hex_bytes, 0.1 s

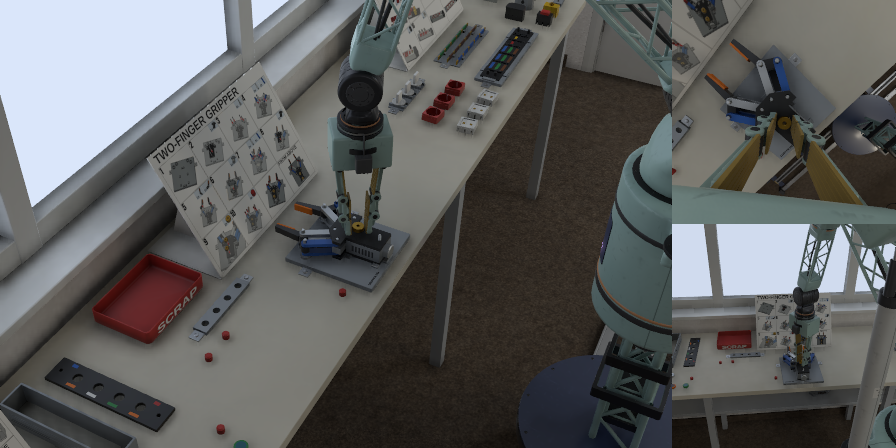R 50 1215 1440, 0 100 0, 99 0 13, 30. Base. Camera 2105, 0 65 76, 100 0 0

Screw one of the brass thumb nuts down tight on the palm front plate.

800800800801801613D39800800800
